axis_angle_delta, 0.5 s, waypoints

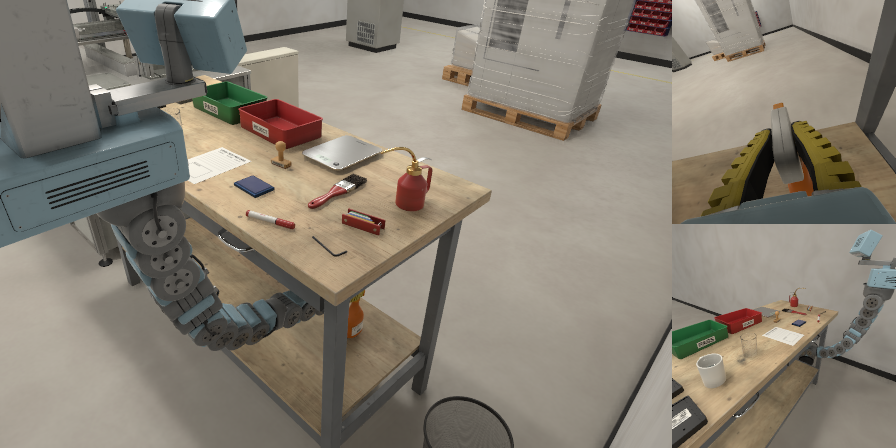R 795 46 463, 93 2 -37, 2 -100 0, 20. Base. Camera -185 -746 1555, 61 57 -55, 69 -72 3

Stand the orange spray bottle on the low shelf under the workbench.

position: 0.0 0.0 -0.8; rotation: -0.25 0.03 -0.97 0.8; gripper: 0.6
base: 0.0 0.0 0.0
